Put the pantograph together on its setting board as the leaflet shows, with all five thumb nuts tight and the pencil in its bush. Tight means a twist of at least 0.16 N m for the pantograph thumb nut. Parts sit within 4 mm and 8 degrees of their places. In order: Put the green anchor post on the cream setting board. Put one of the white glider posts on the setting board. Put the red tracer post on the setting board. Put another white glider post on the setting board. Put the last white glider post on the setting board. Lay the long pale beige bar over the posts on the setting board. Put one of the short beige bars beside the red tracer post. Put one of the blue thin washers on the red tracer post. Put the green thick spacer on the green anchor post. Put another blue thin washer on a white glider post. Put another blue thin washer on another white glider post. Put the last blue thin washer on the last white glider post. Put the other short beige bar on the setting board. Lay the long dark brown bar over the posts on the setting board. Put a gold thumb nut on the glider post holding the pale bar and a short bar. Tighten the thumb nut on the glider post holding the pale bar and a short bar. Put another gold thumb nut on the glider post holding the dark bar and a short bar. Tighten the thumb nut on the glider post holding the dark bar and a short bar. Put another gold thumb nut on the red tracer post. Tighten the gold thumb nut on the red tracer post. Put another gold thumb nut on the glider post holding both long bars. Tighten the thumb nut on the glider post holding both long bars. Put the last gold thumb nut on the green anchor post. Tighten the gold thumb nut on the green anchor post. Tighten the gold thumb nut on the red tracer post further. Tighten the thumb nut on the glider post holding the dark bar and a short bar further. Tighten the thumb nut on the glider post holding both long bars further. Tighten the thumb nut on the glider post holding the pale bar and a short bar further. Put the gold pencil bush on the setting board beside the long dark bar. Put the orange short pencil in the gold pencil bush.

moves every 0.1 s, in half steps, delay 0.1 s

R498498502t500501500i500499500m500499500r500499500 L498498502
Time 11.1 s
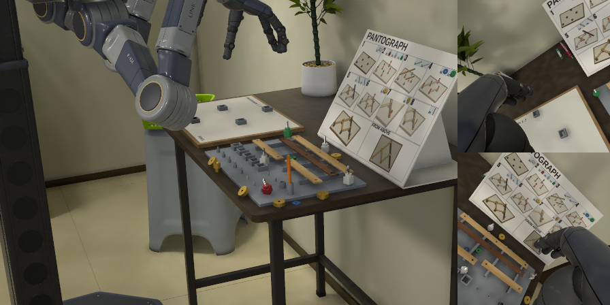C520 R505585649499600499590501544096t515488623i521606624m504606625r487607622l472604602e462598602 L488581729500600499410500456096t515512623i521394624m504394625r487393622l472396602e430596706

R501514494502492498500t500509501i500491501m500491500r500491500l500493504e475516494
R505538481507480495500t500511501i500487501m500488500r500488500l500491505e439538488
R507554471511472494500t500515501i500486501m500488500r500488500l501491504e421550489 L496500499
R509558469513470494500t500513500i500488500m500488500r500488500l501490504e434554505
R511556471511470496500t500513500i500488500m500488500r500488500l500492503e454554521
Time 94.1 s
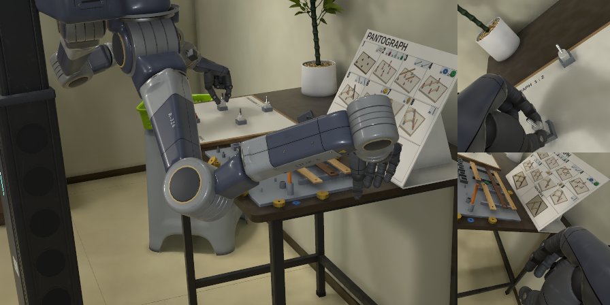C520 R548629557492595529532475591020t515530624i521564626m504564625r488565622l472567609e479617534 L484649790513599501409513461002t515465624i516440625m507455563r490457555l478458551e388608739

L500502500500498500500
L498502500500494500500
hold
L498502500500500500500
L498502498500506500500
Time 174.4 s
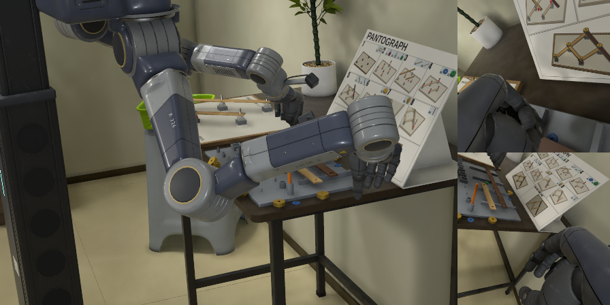C520 R548629557492595529532475591020t515530624i521564626m504564625r488565622l472567609e479617534 L531648701506599510459512409000t526451583i517446626m506456581r490459572l476462567e459602725

Lt497503499m500500495l501499496
Li501504499r500500498
Lt499501500m500500498r500500499
Li500501500
hold
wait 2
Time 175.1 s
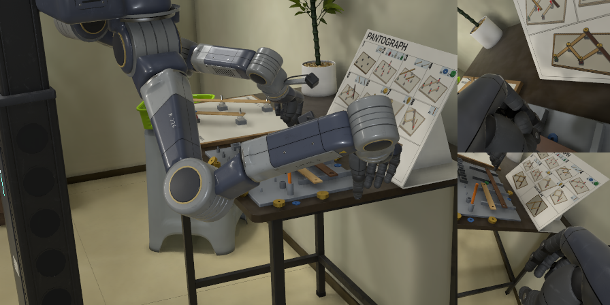C520 R548629557492595529532475591020t515530624i521564626m504564625r488565622l472567609e479617534 L531648701506599510459512409000t521456580i517453624m506457574r490460566l478461560e459602725

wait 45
L498510500
L496520499
L496522499
L496520499
L496516499
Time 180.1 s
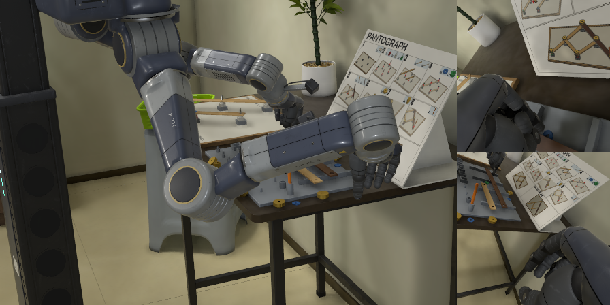C520 R548629557492595529532475591020t515530624i521564626m504564625r488565622l472567609e479617534 L531652701506599510459512409000t521456580i517453624m506457574r490460566l478461560e458603725

L496512501
L498508502
L498506502
L498504500500500498500
hold
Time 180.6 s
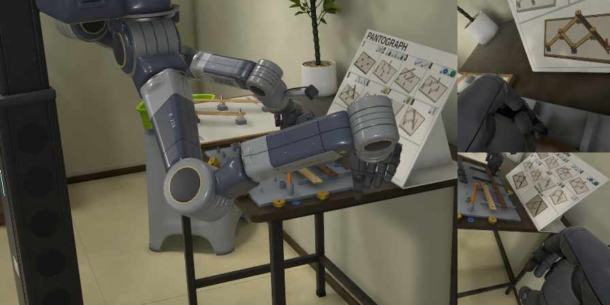C520 R548629557492595529532475591020t515530624i521564626m504564625r488565622l472567609e479617534 L531655701506599511459512409000t521456580i517453624m506457574r490460566l478461560e458605724

L498500502
L498500502
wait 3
L498500500
hold
L498502502
L500502502
L506502501
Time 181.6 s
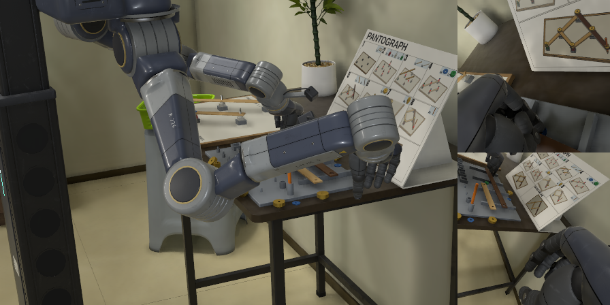C520 R548629557492595529532475591020t515530624i521564626m504564625r488565622l472567609e479617534 L531655701506599511459512409000t521456580i517453624m506457574r490460566l478461560e457605724

L514502503
L518500503i500498501
L518500503
L518500503i500498501
L518500503
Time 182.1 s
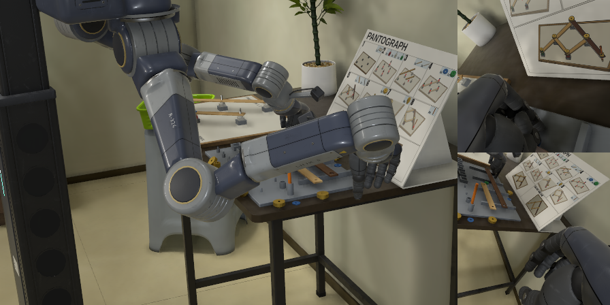C520 R548629557492595529532475591020t515530624i521564626m504564625r488565622l472567609e479617534 L534656701506599511459512409000t521456580i517453624m506457574r490460566l478461560e459605722

L518500503i499498501
L516500503
L510500502
hold
hold
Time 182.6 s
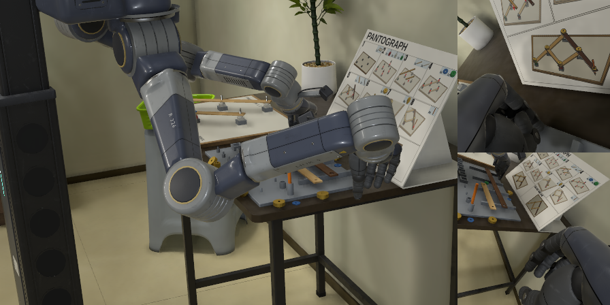C520 R548629557492595529532475591020t515530624i521564626m504564625r488565622l472567609e479617534 L539656702506599511459512409000t521456580i517452624m506457574r490460566l478461560e462604720

hold
L494488501
L488478500
L478472498500500500500i500501500
L466474498
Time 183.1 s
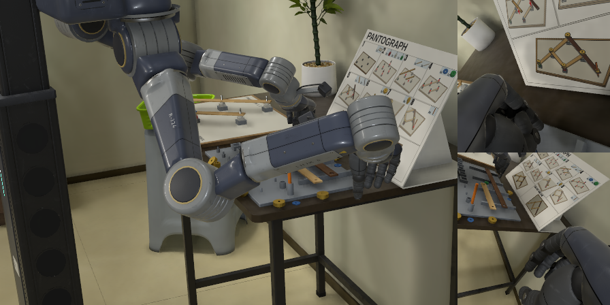C520 R548629557492595529532475591020t515530624i521564626m504564625r488565622l472567609e479617534 L539654702506599511459512409000t521456580i517451625m506457574r490460566l478461560e462603721

L466478498
L472484497
L484492499
L494498501
hold
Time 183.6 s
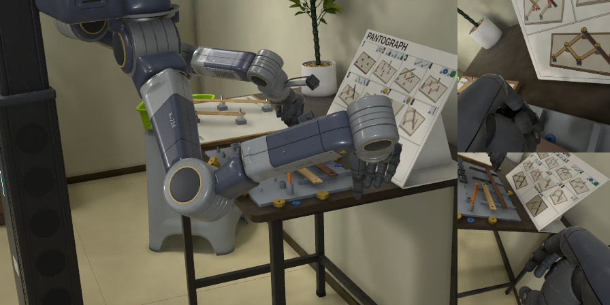C520 R548629557492595529532475591020t515530624i521564626m504564625r488565622l472567609e479617534 L532649701506599511459512409000t521456580i517453624m506457574r490460566l478461560e459604724

hold
L496508501
L496516501
L496520501500500502500
L496516499e502500498
L496512499
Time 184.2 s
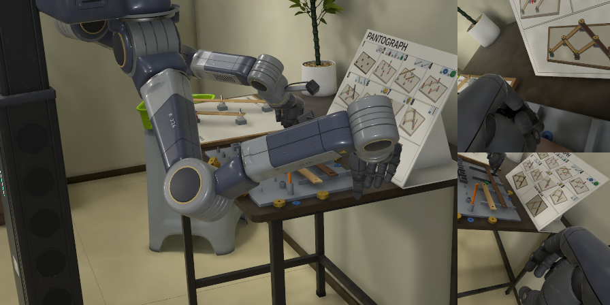C520 R548629557492595529532475591020t515530624i521564626m504564625r488565622l472567609e479617534 L531652701505599511459512409000t521456580i517453624m506457574r490460566l478461560e458605724

L498508500
L496506501
L494504499
L494502499
L492500499
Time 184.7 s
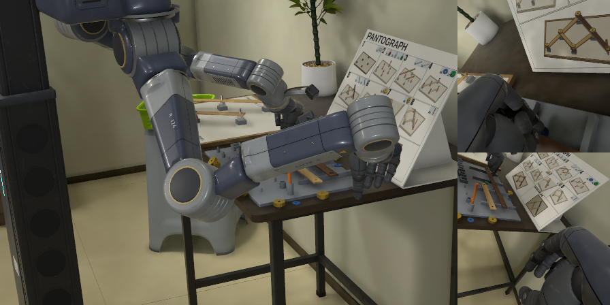C520 R548629557492595529532475591020t515530624i521564626m504564625r488565622l472567609e479617534 L531655701505599511459512409000t521456580i517453624m506457574r490460566l478461560e458605724

L492500500
L492500500
hold
L498500500
hold
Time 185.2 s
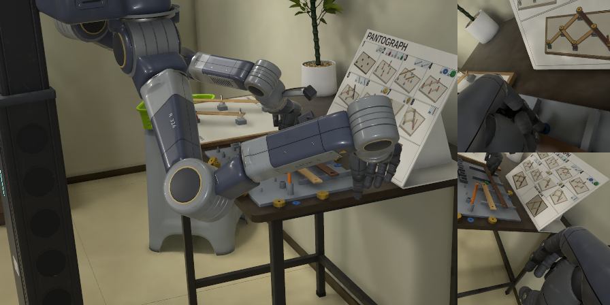C520 R548629557492595529532475591020t515530624i521564626m504564625r488565622l472567609e479617534 L530655701505599511459512409000t521456580i517453624m506457574r490460566l478461560e457606724

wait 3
L498500502
L498502502
hold
L498502502
L498502500
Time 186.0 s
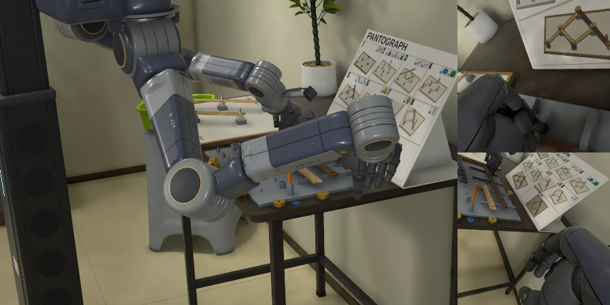C520 R548629557492595529532475591020t515530624i521564626m504564625r488565622l472567609e479617534 L530655701505599511459512409000t521456580i517453624m506457574r490460566l478461560e457606724

L496504499
L498504500
L504502501
L510502502
L512502502
L514502501i500498501
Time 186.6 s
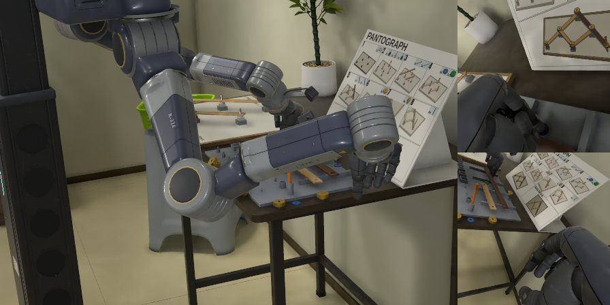C520 R548629557492595529532475591020t515530624i521564626m504564625r488565622l472567609e479617534 L531655701505599511459512409000t521456580i517453624m506457574r490460566l478461560e458606723

L514502501
L514502501
L514502503i499497501
L512502502
L512502502
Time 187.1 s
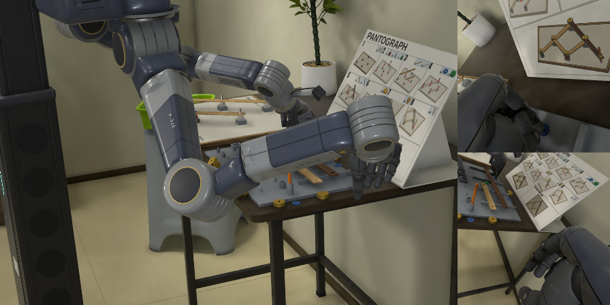C520 R548629556492595529532475591020t515530624i521564626m504564625r488565622l472567609e479617534 L535655701505599511459512409000t521456580i518453624m506457574r490460566l478461560e460605722

L512502500
L508502501
hold
hold
hold
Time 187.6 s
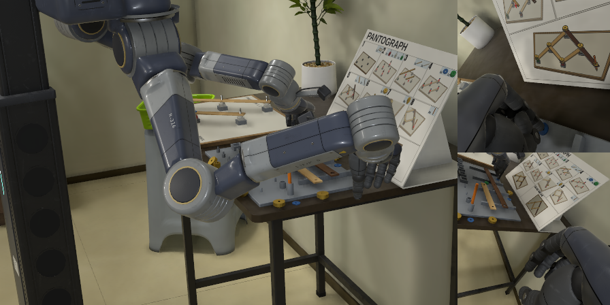C520 R548629556492595529532475591020t515530624i521564626m504564625r488565622l472567609e479617534 L538655702505599511459512409000t521456580i517452625m506457574r490460566l478461560e461604720

hold
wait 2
L496474497498500502500
L494450489496500501500
L485432473494500501500i500501500
L474432452491500502500e517480495
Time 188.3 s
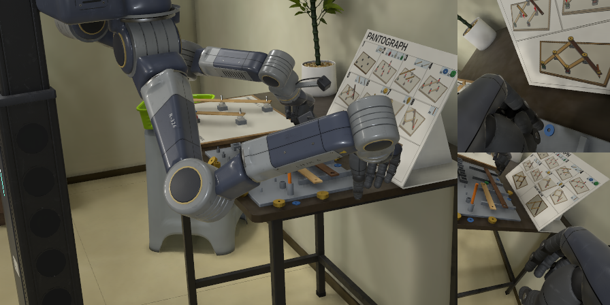C520 R548629557492595529532475591020t515530624i521564626m504564625r488565622l472567609e479617534 L537649700505600509459510409000t521456580i517450625m506457574r490460566l478461560e462603721

L466454433491500504500e519488483
L461486424491500504500e518504471
L467510435493500503500
L474524454495500503500
L484528475495500503500
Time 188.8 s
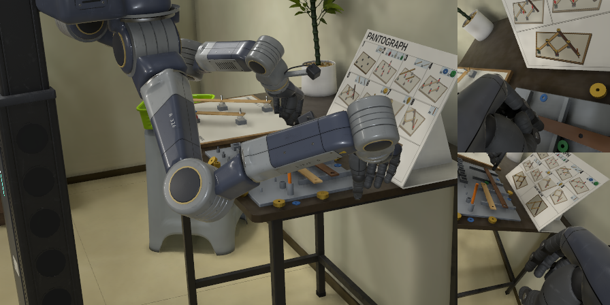C520 R548629556492595529532475591020t515530624i521564626m504564625r488565622l472567609e479617534 L529643682502600501459502409000t521456580i517452625m506457574r490460566l478461560e466602716

L490526486
L495516495
hold
hold
hold
L498508502
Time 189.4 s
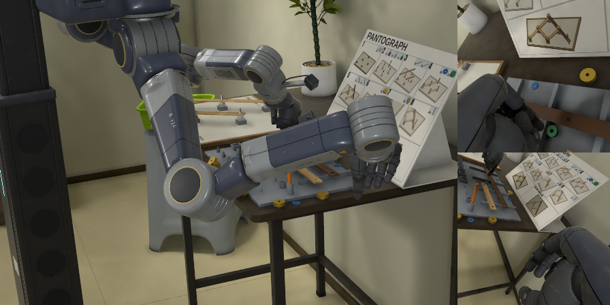C520 R548629557492595529532475591020t515530624i521564626m504564625r488565622l472567609e479617534 L527647679501600500459500409000t521456580i517452625m506457574r490460566l478461560e465606714

L499518504
L497522504
L498518502
L498514500
L498512500
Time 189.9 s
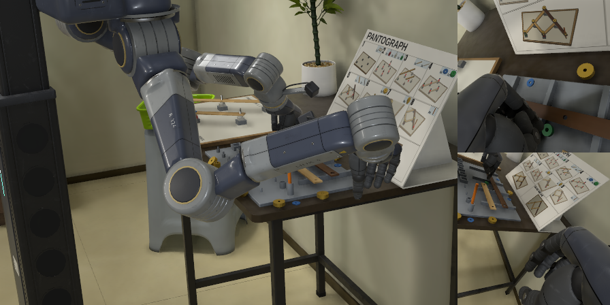C520 R548629557492595529532475591020t515530624i521564626m504564625r488565622l472567609e479617534 L527651680501600500459500409000t521456580i517452625m506457574r490460566l478461560e464607714

L498508502
L498506502
hold
L498502500
hold
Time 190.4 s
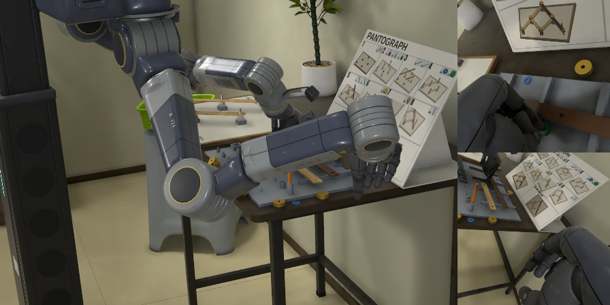C520 R548629557492595529532475591020t515530624i521564626m504564625r488565622l472567609e479617534 L527654680501600500459500409000t521456580i517452625m506457574r490460566l478461560e463608714

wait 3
L498500502
hold
L498502502
Li500501500
L498504500
L498502500
Li500499500
L494502497
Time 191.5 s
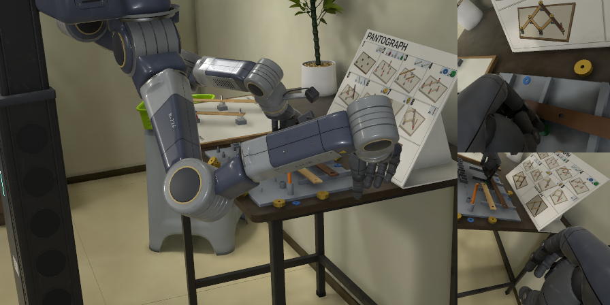C520 R548629557492595529532475591020t515530624i521564626m504564625r488565622l472567609e479617534 L528654680501600500459500409000t521456580i517454624m506457574r490460566l478461560e463609713

L489502492
L486500487
L486500487
L486502487i499497501
L486502487
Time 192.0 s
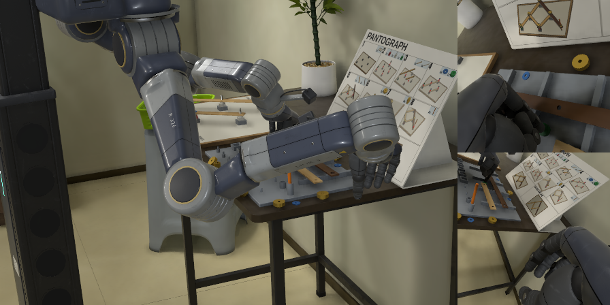C520 R548629557492595529532475591020t515530624i521564626m504564625r488565622l472567609e479617534 L526655678501600500459500409000t521456580i518454624m506457574r490460566l478461560e463609713

L484502487i499496501
L485502485i499496501
L486502485
L486502487i499495501
L486502487
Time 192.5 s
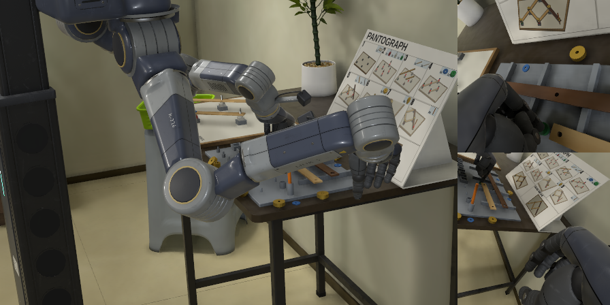C520 R548629557492595529532475591020t515530624i521564626m504564625r488565622l472567609e479617534 L522654674501600500459500409000t521456580i517453624m506457574r490460566l478461560e463611711

L484500487
L484502487
L486502487i499495502
L486502485i499494502
L486502485i499496501
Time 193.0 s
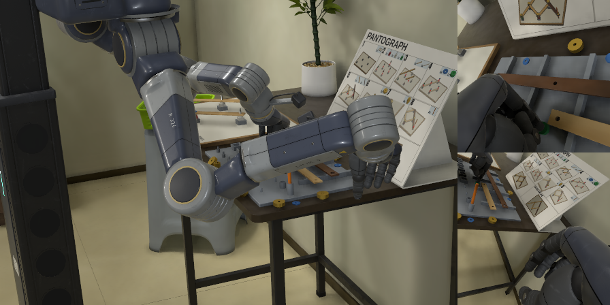C520 R548629557492595529532475591020t515530624i521564626m504564625r488565622l472567609e479617534 L519654671501600500459500409000t521456580i517451625m506457574r490460566l478461560e463612709

L488504490
Li500499500
Li500499500
Li500501500
Li500503499
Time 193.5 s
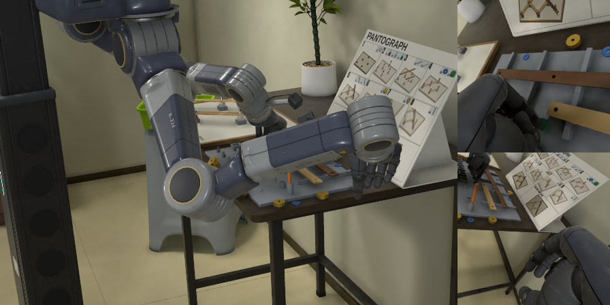C520 R548629557492595529532475591020t515530624i521564626m504564625r488565622l472567609e479617534 L518654668501600500459500409000t521456580i517448626m506457574r490460566l478461560e463613708

L502484500
L511460498i501504499e520474502
L535450496i500503499e541448500
L572460493i500502500e548442481
L599476492i500501500e548450460
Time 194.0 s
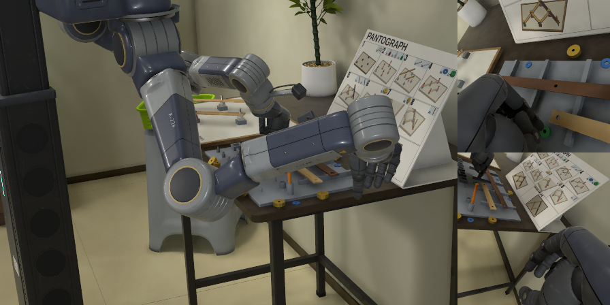C520 R548629557492595529532475591020t515530624i521564626m504564625r488565622l472567609e479617534 L521648668501600500459500409000t521456580i517452625m506457574r490460566l478461560e467607708

L608490490i500499500e542456449
L599498492e537460446
L581500493
L558506497
L533514498
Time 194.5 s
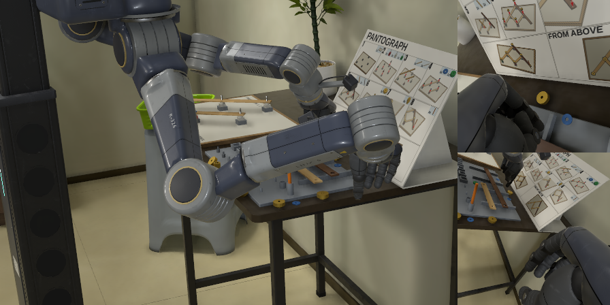C520 R548629556492595529532475591020t515530624i521564626m504564625r488565622l472567609e479617534 L547645665500600500459500409000t521456580i517452624m506457574r490460566l478461560e478595695

L516514501
hold
hold
hold
L496510499500500498500
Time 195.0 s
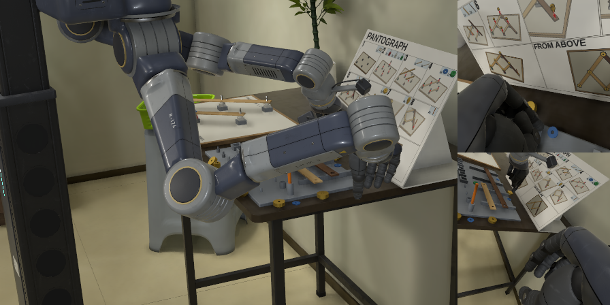C520 R548629557492595529532475591020t515530624i521564626m504564625r488565622l472567609e479617534 L553648665500600500459500409000t521456580i517452624m506457574r490460566l478461560e479594691

L494520499
L496524499
L498522502
L498516502
L498512502
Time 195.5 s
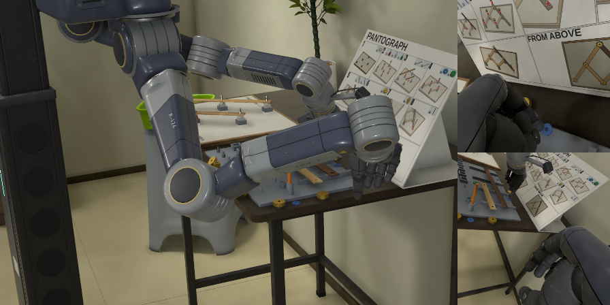C520 R548629557492595529532475591020t515530624i521564626m504564625r488565622l472567609e479617534 L552653665501600500459500409000t521456580i517452624m506457574r490460566l478461560e479597690

L498508502
L498506502
L498504502
hold
hold
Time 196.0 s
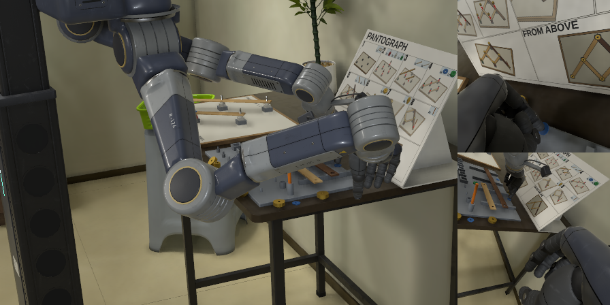C520 R548629557492595529532475591020t515530624i521564626m504564625r488565622l472567609e479617534 L552655665501600500459500409000t521456580i517452624m506457574r490460566l478461560e478598690

hold
L498500500
hold
L496502499i499496501
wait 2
Li499496502
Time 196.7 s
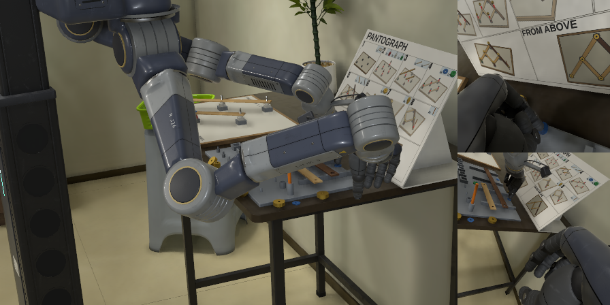C520 R548629556492595529532475591020t515530624i521564626m504564625r488565622l472567609e479617534 L552655665501600500459501409000t521456580i517451624m506457574r490460566l478461560e478598689

Li500502500
L497502504
L498502500i500501500
L500500492i500501499
L501500486
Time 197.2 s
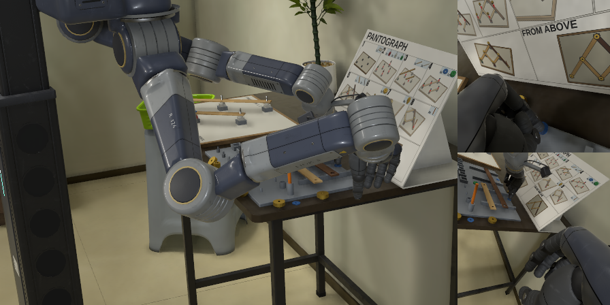C520 R548629557492595529532475591020t515530624i521564626m504564625r488565622l472567609e479617534 L553655665501600500459501409000t521456580i517453624m506457574r490460566l478461560e478598689

L501500484
L501500484
L501500484
L501500486
L501500486
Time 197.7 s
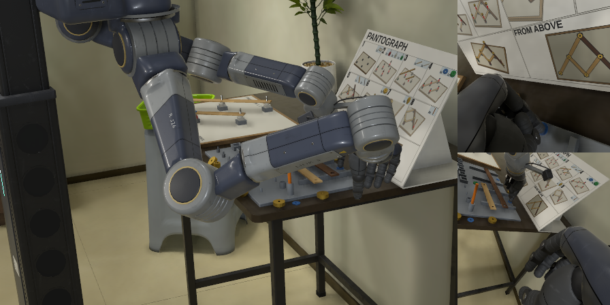C520 R548629556492595529532475591020t515530624i521564626m504564625r488565622l472567609e479617534 L553656660501600500459500409000t521456580i518455623m506457574r490460566l478461560e479597685

L501500484i500498501
L501500484
L498500487i500497501
Li499496501
hold
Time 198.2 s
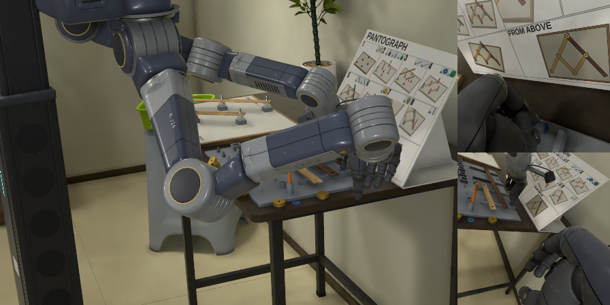C520 R548629556492595529532475591020t515530624i521564626m504564625r488565622l472567609e479617534 L554655656501600500459501409000t521456580i518453624m506457574r490460566l478461560e480596680

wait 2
Li499496501
L496494501i499495501
L491478504
L480460508500498498500i499497501
L452462517500496500500
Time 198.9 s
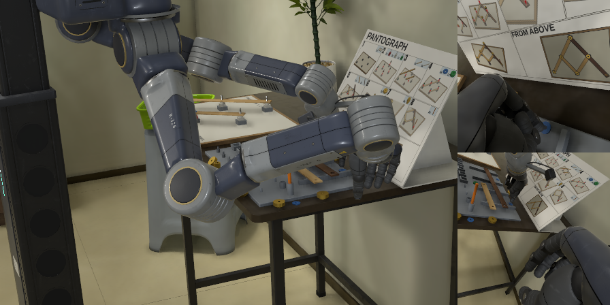C520 R548629556492595529532475591020t515530624i521564626m504564625r488565622l472567609e479617534 L553653657501600500459501409000t521456580i517453624m506457574r490460566l478461560e480596682

L430476524500494500500i500499500
L450490517
L480496507
L496498501500500502500
Li500498501
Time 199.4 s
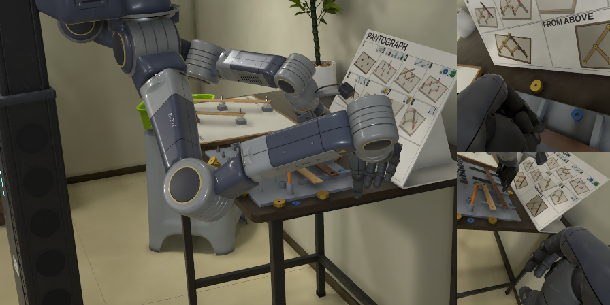C520 R548629557492595529532475591020t515530624i521564626m504564625r488565622l472567609e479617534 L543648660502600500462501408000t521456580i518454624m506457574r490460566l478461560e477599692

hold
Lt500499508i499490503
Lt498507528i497472505
Lt496531542i497454502
Lt495554534i499456498
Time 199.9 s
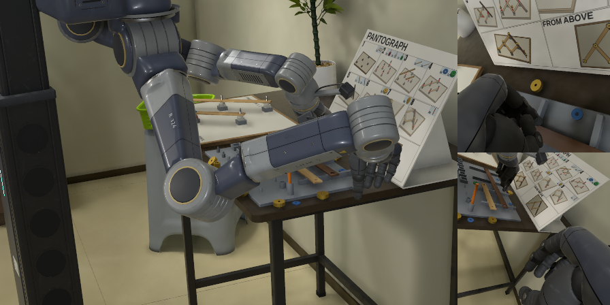C520 R548629557492595529532475591020t515530624i521564626m504564625r488565622l472567609e479617534 L543648660501600500462500408000t521456590i517443627m506457574r490460566l478461560e477599692

Lt496549516i500470496l501500500
Lt498529502i500482496
Lt499511498i500489497
hold
hold
